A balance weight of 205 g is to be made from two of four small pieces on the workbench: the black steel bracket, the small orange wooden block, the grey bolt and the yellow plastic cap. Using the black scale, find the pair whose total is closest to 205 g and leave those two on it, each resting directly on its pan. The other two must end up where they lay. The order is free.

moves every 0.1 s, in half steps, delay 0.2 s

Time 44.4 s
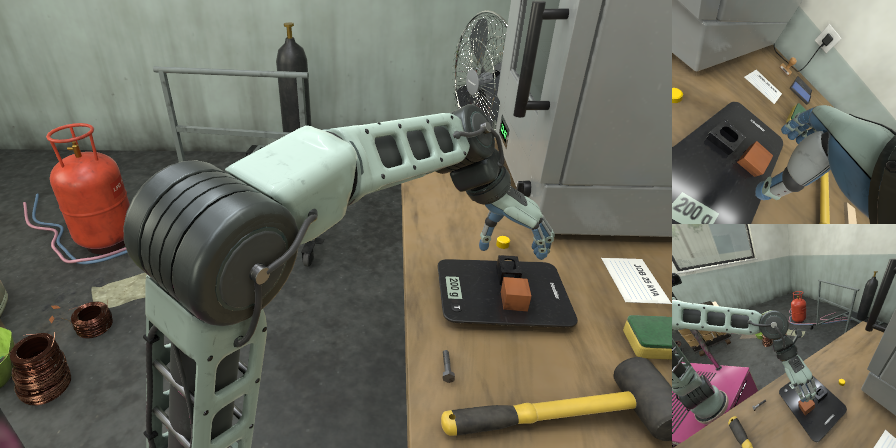C533 R563623417500600500600500490068t513498605i517579605m503580605r490580602l477579590e467563338

hold
hold
hold
hold
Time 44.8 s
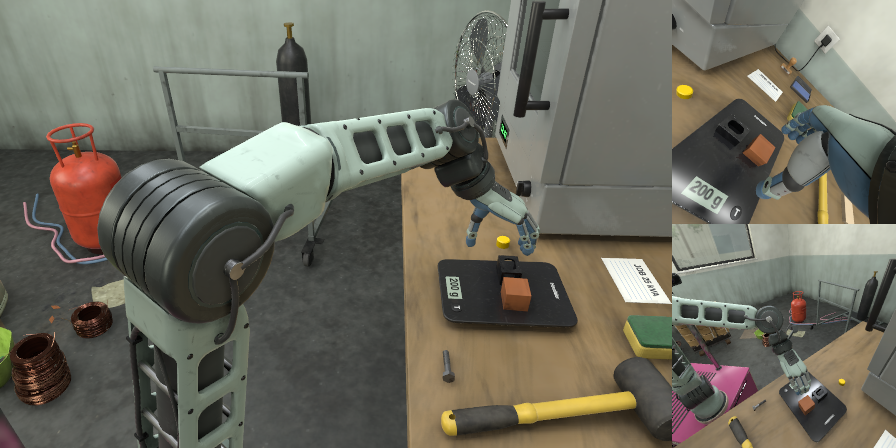C533 R560622417500600500600500490068t513499605i517579605m503580605r490580602l477580590e466562338

R496498500
hold
hold
hold
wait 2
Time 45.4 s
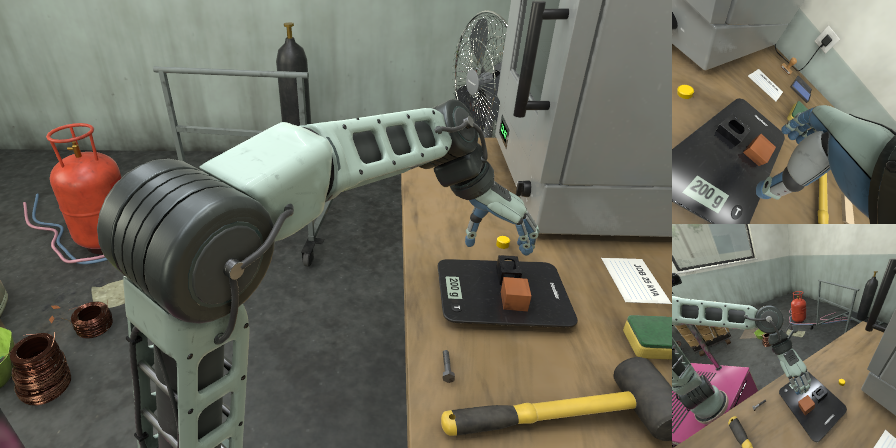C533 R560622417500600500600500490068t513499605i517579605m503580605r490580602l477580590e466562338

hold
hold
hold
hold
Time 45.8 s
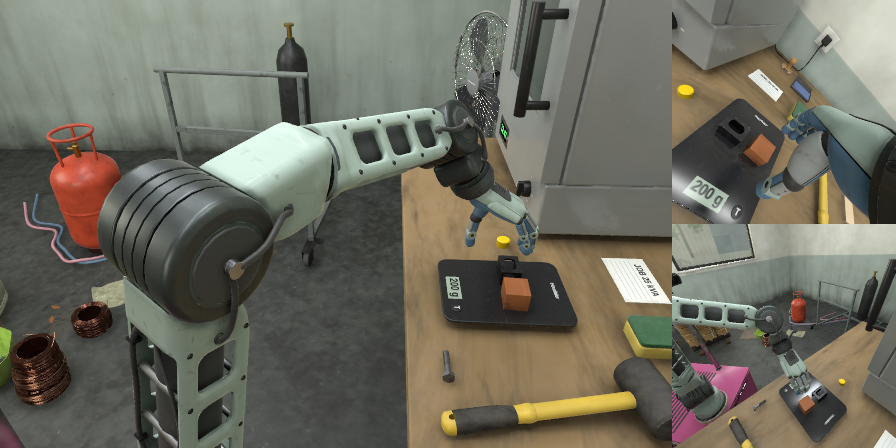C533 R560622417500600500600500490068t513499605i517579605m503580605r490580602l477580590e466562338

hold
hold
hold
hold
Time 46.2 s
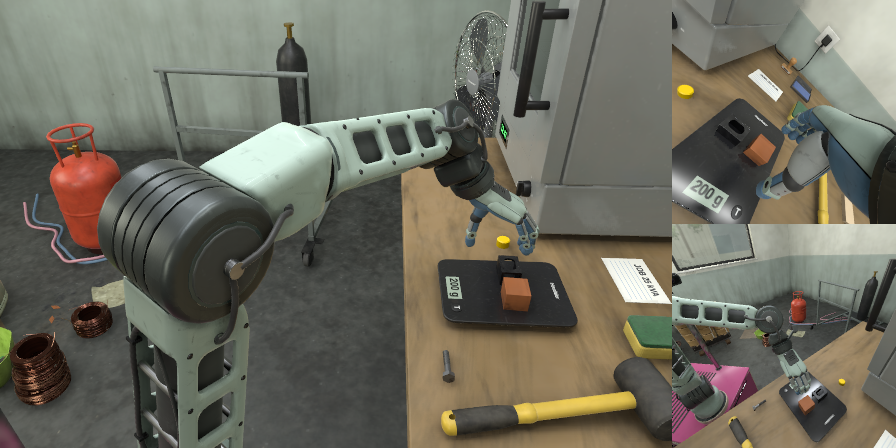C533 R560622417500600500600500490068t513499605i517579605m503580605r490580602l477580590e466562338

done
